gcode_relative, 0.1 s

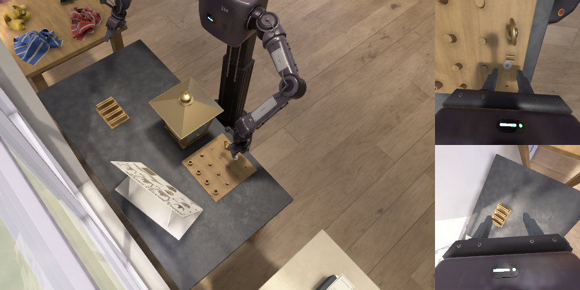R 452 -421 395, 42 -22 -88, -86 -41 -31, 69. L 387 382 57, 0 0 -100, -98 18 0, 41. Base. Camera 1183 762 1725, -40 -26 -88, -64 77 7

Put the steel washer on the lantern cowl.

T2 G91 G1 X0.8 Y-0.7 Z0.0
